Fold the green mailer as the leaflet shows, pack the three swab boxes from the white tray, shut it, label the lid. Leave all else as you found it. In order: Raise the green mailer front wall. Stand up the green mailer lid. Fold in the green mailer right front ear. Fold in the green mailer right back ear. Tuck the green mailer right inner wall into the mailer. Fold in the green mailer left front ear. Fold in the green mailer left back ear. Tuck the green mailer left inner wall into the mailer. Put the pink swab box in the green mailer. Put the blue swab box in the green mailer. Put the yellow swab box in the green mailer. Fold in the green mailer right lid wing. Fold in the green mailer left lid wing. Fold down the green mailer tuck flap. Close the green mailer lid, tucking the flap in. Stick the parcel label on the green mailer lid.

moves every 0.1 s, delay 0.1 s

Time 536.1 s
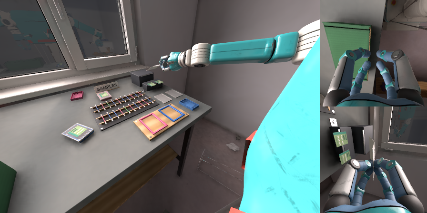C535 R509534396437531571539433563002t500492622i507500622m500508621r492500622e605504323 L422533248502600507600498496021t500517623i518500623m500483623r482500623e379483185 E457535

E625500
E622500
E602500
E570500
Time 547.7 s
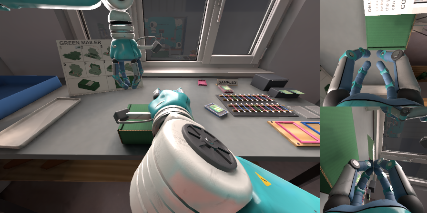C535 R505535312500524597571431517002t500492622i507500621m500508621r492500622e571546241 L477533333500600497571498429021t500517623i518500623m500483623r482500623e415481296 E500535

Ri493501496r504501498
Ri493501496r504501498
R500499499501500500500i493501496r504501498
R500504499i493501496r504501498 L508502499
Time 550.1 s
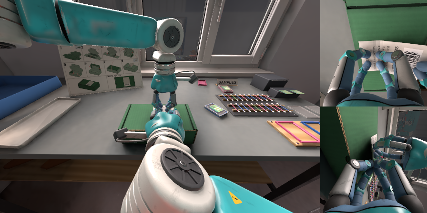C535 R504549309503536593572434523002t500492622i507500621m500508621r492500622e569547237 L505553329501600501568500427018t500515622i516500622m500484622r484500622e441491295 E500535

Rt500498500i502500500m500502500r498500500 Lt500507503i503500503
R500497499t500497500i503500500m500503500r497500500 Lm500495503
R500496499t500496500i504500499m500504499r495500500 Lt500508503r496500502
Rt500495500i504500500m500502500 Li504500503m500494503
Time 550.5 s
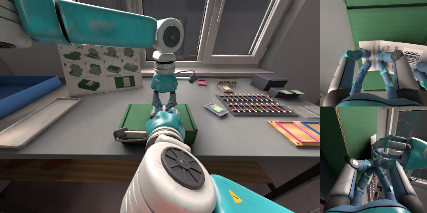C535 R504549309503536593572434523004t500491621i509500622m500509621r491500622e569547237 L505553329500600501568500427018t500515622i516500622m500484622r484500623e441491295 E500535

R500496498t500490501i508500501m500507501r489500501 Lt500508504i505500503
R500495498t500484502i511500502m500511502r483500502 Lt500509504r496500502
R499495497t500482502i510500501r481500502 Li506500503m500493503
R499494497t500481504i507500501m500508502r479500503 Lt500510503
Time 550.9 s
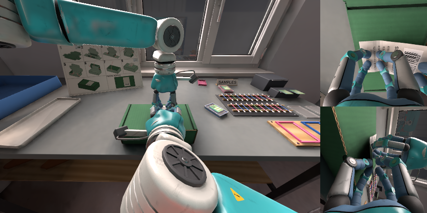C535 R504548309503536593572434523014t500488620i516500622m500515621r489500620e569547237 L505553329501600501568500427018t500516623i515500623m500484623r483500623e441490295 E500535

R499494496t500480504r478500503 Li507500503m500492503
R499494496t500480505i502500501r478500504 Lr495500502
R499495495i502500500r478500504 Lt500511504i508500503
R500498496t500503501m500501500r499500501 Lm500491503
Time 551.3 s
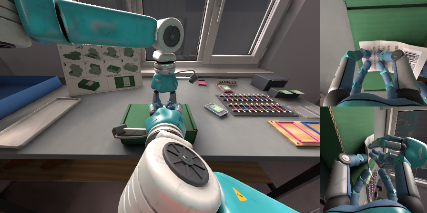C535 R504546309503536593572434523039t500470623i522500623m500523623r473500622e568547237 L505553329501600501568500427021t500518623i515500623m500484623r483500623e441491295 E500535

R500499497t500509500r508500500 L498511499t500508503i509500503
R500499497t500510499r511500500 Lm500490504
R500499494 Li510500503
R499498491 Lr494500502
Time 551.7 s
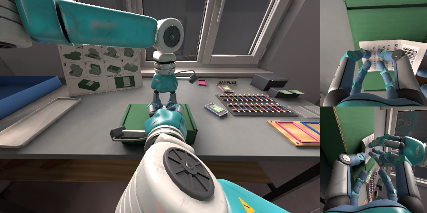C535 R504546307503536593572434523036t500474624i524500623m500524623r472500624e568547236 L505553329501600500568500427021t500519623i516500623m500484622r483500623e441491295 E500535

R499498491 Lt500507503i510500503m500489504
R500498496 Li510500503
hold
Lm500488504r494500502
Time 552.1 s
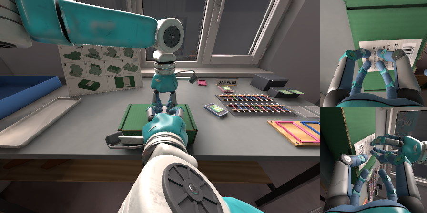C535 R503545303503536593572434523034t500476623i524500623m500524623r476500624e568548234 L505553329501600500568500427021t500518623i517500623m500484623r483500623e441491295 E500535

hold
Li509500504
R500500501 Lt500507502m500487504
hold
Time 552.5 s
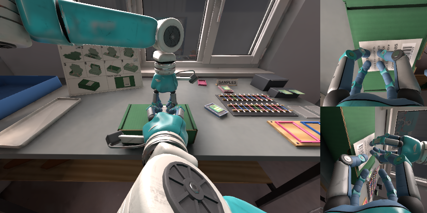C535 R503545303503536593572434523034t500476623i524500623m500524623r476500624e568548234 L505553329501600500568500427021t500518623i518500623m500484623r482500623e441491295 E500535

R500500502 Lt500506502
Re502498504
Lm500487504
Lt500505502i510500504
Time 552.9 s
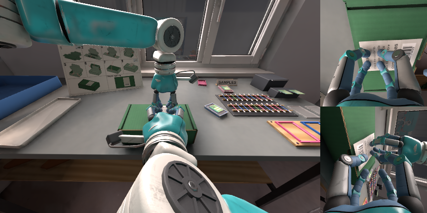C535 R503546304503536593572434523034t500476623i524500623m500524623r476500624e568548234 L505553329501600501568500427023t500519623i518500623m500483623r482500623e441491295 E500535

R503500500 L498510499t500504502
R517498501499500500500 L498501499
R532496502 L498493499t500509502i515500504m500482504r490500502
R538495502499500500500e534500495 L498489499t500514500i524500501m500475501r486500500
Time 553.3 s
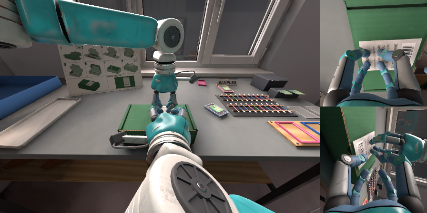C535 R507546304503536593572434523034t500476623i524500623m500524623r476500624e571548234 L505553328500600500568500427028t500521625i519500624m500480624r479500624e441490295 E500535

R539494501498500500500e535497496 L499489498t500516498i521500497m500477497r484500498
R540494503496499501500e535495496 L500492499t500510498i509500497m500492497r489500498
R541493507493498503500e536493499 L500495499i501500498m500501498
R541491513488497505500e536489506 L500497498i497500499m500506499
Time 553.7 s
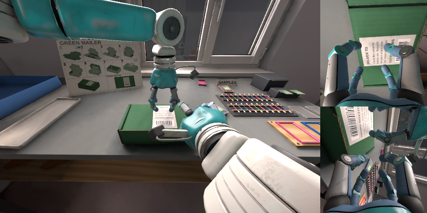C535 R524544305502540592572436526034t500476623i524500623m500524623r476500624e586547232 L504549328500600500568500427067t500537624i541500624m500456624r465500623e440489295 E500535

R540489518484495508500e535486512 L500497497
R539488521481493509500e525489509 L500498497
R539488522479492510500e518490510 L500499497
R540488523478492511500e522484518 L499499497
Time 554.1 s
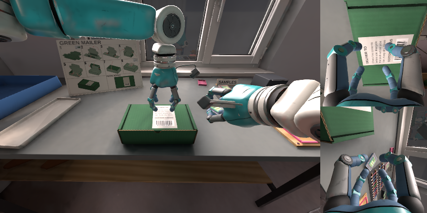C535 R541540312490559580575451545034t500476623i524500623m500524623r476500624e601542235 L504548327500600500568500427063t500538623i538500623m500462623r463500623e439488295 E500535

R539488523479492511500 L499500497
R525490514487495507500 L500501498
R508495504495498503500 L500501498
L500502497
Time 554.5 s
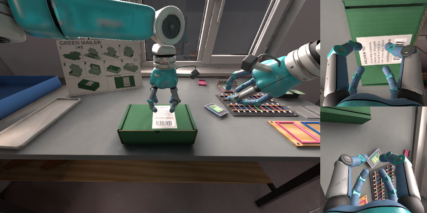C535 R556536321473576559574477563034t500476623i524500623m500524623r476500624e609535243 L504549326500600500568500427062t500538623i538500623m500462623r463500623e438489295 E500535

L500503498
L500508499
L500512499
L500511499
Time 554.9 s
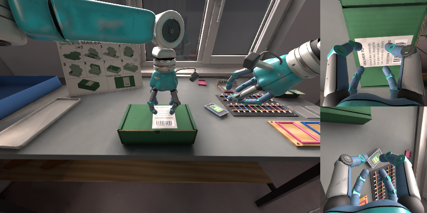C535 R556536321473577558574478564034t500476623i524500623m500524623r476500624e609535243 L504551326500600500568500427062t500538623i538500623m500462623r463500623e439490295 E500535

L500508499
L500508499
L500506499
L499498499
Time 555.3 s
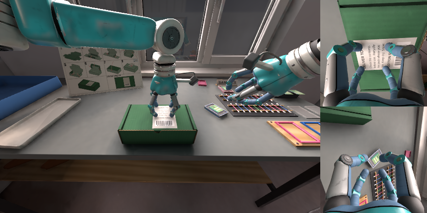C535 R556536321473577558574478564034t500476623i524500623m500524623r476500624e610535244 L504553326500600501568501427062t500538623i537500622m500462622r462500623e439491295 E500535

L499489498i501500502m500500502
L500485494
L500487487i499500500
L499493480m500501500
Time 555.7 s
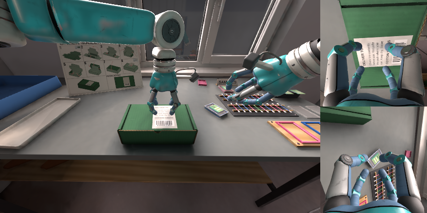C535 R556536321473577558574478564034t500476623i524500623m500524623r476500624e609535243 L504550325500600500568500427063t500538623i538500624m500462624r462500623e438490295 E500535

L499498478i499500499
L499503482
L500507488
L500511494e499503499
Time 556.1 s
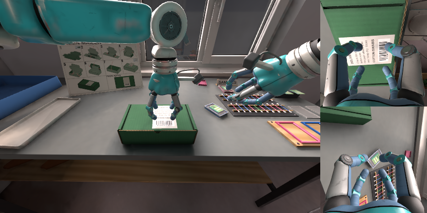C535 R556536321473577558574478564034t500476623i524500623m500524623r476500624e609535243 L504549317500600500568500427062t500538623i537500623m500462624r462500623e435491295 E500535

L500513498
L500510499
L500506499
L500505499i501500501
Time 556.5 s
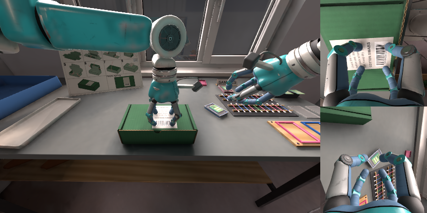C535 R556536321473577558574478564034t500476623i524500623m500524623r476500624e610535244 L504553316500600501568501427062t500538623i537500623m500463623r462500623e435493295 E500535

L500501499m500499501
L500491499
L499480499
L490474497500500499500
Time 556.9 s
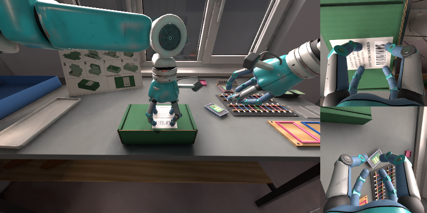C535 R556536321473577558574478564034t500476623i524500623m500524623r476500624e609535243 L504552315500600500568501427062t500538623i538500623m500462623r462500623e434492295 E500535

R500498499 L479476494501500498500m500501500
L464480491502499497500
L453483488503499497500
L447484487503499497500
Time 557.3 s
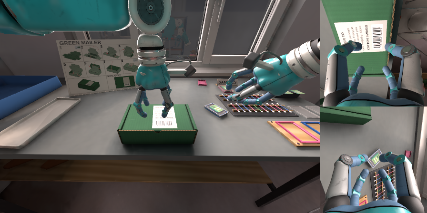C535 R556536321473577558574478564034t500476623i524500623m500524623r476500624e609535243 L494543313502600502569500427062t500538623i538500624m500462624r462500623e422488295 E500535

L447484486503499496500e441490484
L448484487503499496500
L447484487503499497500
L447484487503499497500
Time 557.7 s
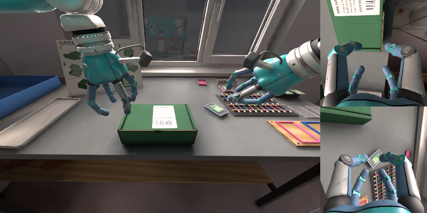C535 R556536321473577558574478564034t500476623i524500623m500524623r476500624e609535243 L471536308508599508570500428062t500538623i538500624m500462624r462500623e396484288 E500535

L450485488503499497500
L468490492502499498500
L489496496
hold
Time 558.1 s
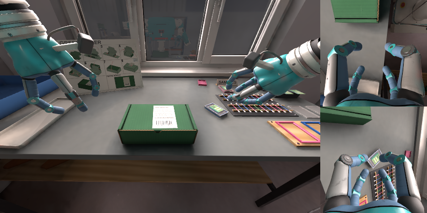C535 R556536321473577558574478564034t500476623i524500623m500524623r476500624e610535244 L452530303512598513571500429062t500538623i538500624m500462624r462500623e376479275 E500535

hold
hold
hold
R500498499
R500498498
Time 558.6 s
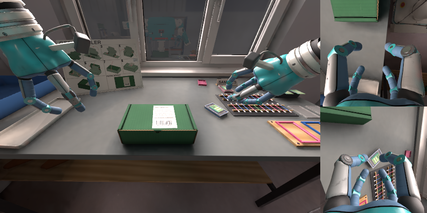C535 R556536321473577558574478564034t500476623i524500623m500524623r476500624e609535243 L451530303512598512571500429062t500538623i538500624m500462624r462500623e376479274 E500535

hold
hold
hold
hold
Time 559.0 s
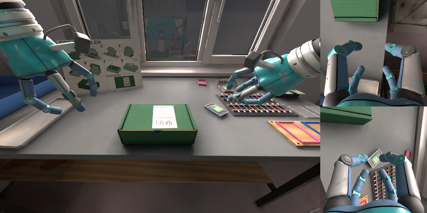C535 R556536321473577558574478564034t500476623i524500623m500524623r476500624e610535243 L451530303512598512571500429062t500538623i538500624m500462624r462500623e376479274 E500535

hold
hold
hold
hold
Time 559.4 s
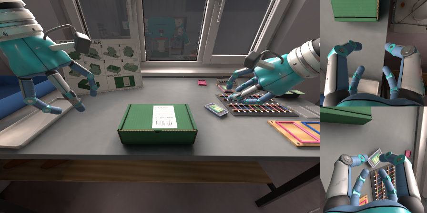C535 R556536321473577558574478564034t500476623i524500623m500524623r476500624e610535243 L451530303512598512571500429062t500538623i538500624m500462624r462500623e376479274 E500535

hold
hold
hold
hold
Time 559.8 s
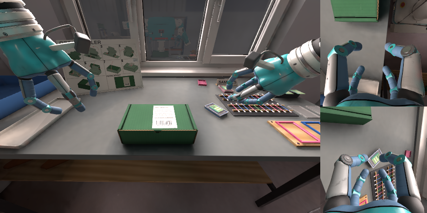C535 R556536321473577558574478564034t500476623i524500623m500524623r476500624e610535243 L451530303512598512571500429062t500538623i538500624m500462624r462500623e376479274 E500535

done
